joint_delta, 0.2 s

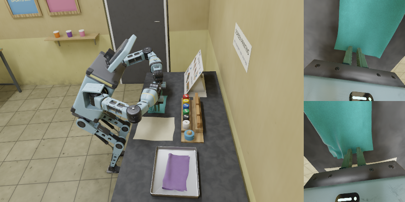R joints 117 30 -83 105 85 -95 -16, 493 -109 25, 0 0 -100, 100 0 0, 14. L joints 136 28 -107 103 -82 77 -17, 498 104 26, 0 0 -100, -100 0 0, 14. Torso joints 308. Base. Camera 707 -1500 1112, -14 80 -58, 99 12 -9

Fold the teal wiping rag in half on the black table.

R500500500500500500500501 L500500500499501501499495 B500500500
